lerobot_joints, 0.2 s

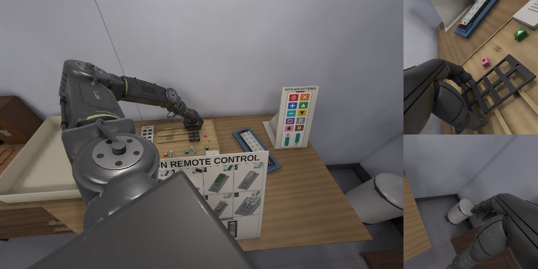R joints 123 49 -98 114 83 -81 66, 505 -160 380, 0 0 -100, 100 0 0, 81, tips 13 -10 103, 18 89 104, 3 89 105, -11 90 102, -24 88 86. L joints 73 92 -110 87 138 -29 -71, 389 515 28, -1 0 -100, -87 48 0, 45, tips 13 -10 104, 20 -68 105, 5 -68 105, -8 -34 52, -17 -33 47. Torso joints 694. Base. Head 53 49. Camera 100 63 600, 39 52 -76, 80 -61 0
{"right_j1.pos": 122.6, "right_j2.pos": 49.0, "right_j3.pos": -98.2, "right_j4.pos": 113.8, "right_j5.pos": 82.6, "right_j6.pos": -80.7, "right_j7.pos": 65.7, "right_grip.pos": 100, "right_thumb_x.pos": 12.5, "right_thumb_y.pos": -10.3, "right_thumb_z.pos": 103.3, "right_index_x.pos": 17.8, "right_index_y.pos": 89.0, "right_index_z.pos": 104.3, "right_middle_x.pos": 3.3, "right_middle_y.pos": 89.5, "right_middle_z.pos": 105.3, "right_ring_x.pos": -10.6, "right_ring_y.pos": 89.9, "right_ring_z.pos": 102.2, "right_little_x.pos": -23.7, "right_little_y.pos": 87.8, "right_little_z.pos": 85.8, "left_j1.pos": 73.1, "left_j2.pos": 92.5, "left_j3.pos": -110.3, "left_j4.pos": 87.4, "left_j5.pos": 138.2, "left_j6.pos": -29.3, "left_j7.pos": -70.7, "left_grip.pos": 56, "left_thumb_x.pos": 12.6, "left_thumb_y.pos": -10.3, "left_thumb_z.pos": 104.4, "left_index_x.pos": 20.4, "left_index_y.pos": -68.1, "left_index_z.pos": 105.2, "left_middle_x.pos": 5.0, "left_middle_y.pos": -68.3, "left_middle_z.pos": 105.1, "left_ring_x.pos": -8.0, "left_ring_y.pos": -33.7, "left_ring_z.pos": 52.2, "left_little_x.pos": -17.3, "left_little_y.pos": -32.7, "left_little_z.pos": 47.3, "t1.pos": 693.9, "forward.pos": 0.0, "left.pos": 0.0, "turn_left.pos": 0.0, "pan.pos": 52.7, "tilt.pos": 49.3}

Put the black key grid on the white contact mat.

{"right_j1.pos": 122.6, "right_j2.pos": 49.1, "right_j3.pos": -98.2, "right_j4.pos": 113.8, "right_j5.pos": 82.6, "right_j6.pos": -80.7, "right_j7.pos": 65.7, "right_grip.pos": 100, "right_thumb_x.pos": 12.5, "right_thumb_y.pos": -10.3, "right_thumb_z.pos": 103.3, "right_index_x.pos": 17.8, "right_index_y.pos": 89.0, "right_index_z.pos": 104.3, "right_middle_x.pos": 3.3, "right_middle_y.pos": 89.5, "right_middle_z.pos": 105.3, "right_ring_x.pos": -10.6, "right_ring_y.pos": 89.9, "right_ring_z.pos": 102.2, "right_little_x.pos": -23.7, "right_little_y.pos": 87.8, "right_little_z.pos": 85.8, "left_j1.pos": 73.7, "left_j2.pos": 93.9, "left_j3.pos": -105.2, "left_j4.pos": 93.0, "left_j5.pos": 124.6, "left_j6.pos": -30.0, "left_j7.pos": -55.0, "left_grip.pos": 38, "left_thumb_x.pos": 13.6, "left_thumb_y.pos": -26.1, "left_thumb_z.pos": 102.4, "left_index_x.pos": 19.4, "left_index_y.pos": -60.4, "left_index_z.pos": 104.5, "left_middle_x.pos": 4.9, "left_middle_y.pos": -60.8, "left_middle_z.pos": 103.9, "left_ring_x.pos": -8.0, "left_ring_y.pos": -33.8, "left_ring_z.pos": 51.4, "left_little_x.pos": -17.3, "left_little_y.pos": -32.7, "left_little_z.pos": 45.8, "t1.pos": 693.9, "forward.pos": 0.0, "left.pos": 0.3, "turn_left.pos": 0.0, "pan.pos": 52.7, "tilt.pos": 49.3}
